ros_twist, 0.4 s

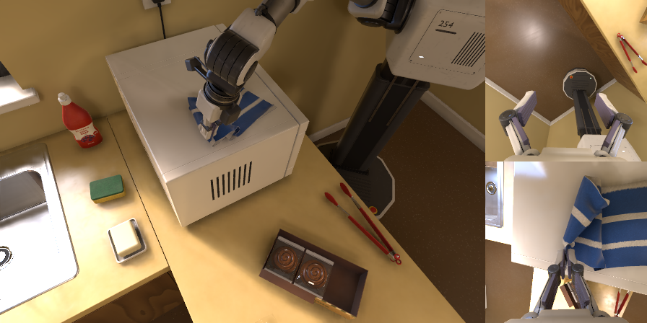R 638 -587 319, -2 -25 -97, -84 53 -12, 3. L 564 247 400, 0 0 -100, 0 -100 0, 96. Camera 1034 -419 844, -54 -12 -84, -27 96 4

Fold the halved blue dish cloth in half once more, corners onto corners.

right_twist: {linear: {x: 0.001, y: 0.002, z: -0.001}, angular: {x: 0.00, y: 0.00, z: 0.00}}
right_gripper: {position: 0.002}
left_twist: {linear: {x: -0.001, y: 0.001, z: 0.000}, angular: {x: 0.00, y: 0.00, z: 0.00}}
left_gripper: {position: 0.096}
